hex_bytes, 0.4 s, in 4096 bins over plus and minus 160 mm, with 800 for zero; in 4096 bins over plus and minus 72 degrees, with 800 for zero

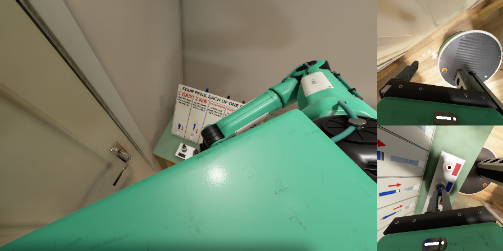R 97 720 252, 3 100 2, 13 2 -99, 11. L -295 972 -122, 0 100 0, 90 0 43, 110. Base. Head -26 60. Camera 1618, 0 87 50, 100 0 0

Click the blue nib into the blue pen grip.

800800800800800800BFE800800800800800800000800800800800800
